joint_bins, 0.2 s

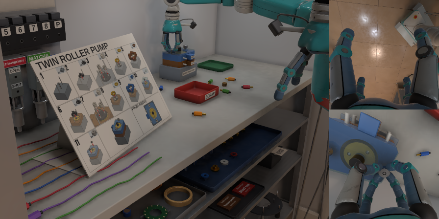R joints 87 80 -97 43 113 -87 -43, 478 -665 132, -1 -1 -100, 93 36 -1, 14, tips 0 -13 122, 14 0 122, 0 14 122, -13 0 121. L joints 88 69 -50 105 -72 112 -30, 418 280 265, 0 0 -100, 0 -100 0, 126, tips 0 73 123, 73 0 123, 0 -73 123, -73 0 123. Torso joints 408. Base. Camera 808 845 484, -18 -91 -37, -98 19 1

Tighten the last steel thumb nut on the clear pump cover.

128 127 129 127 127 127 210 0 128 128 128 128 128 128 128 128 128 128 128 128 128 128 128 128 128 128 128 255 128 128 128 128 128 128 128 128 128 128 128 128 128 128 128 128
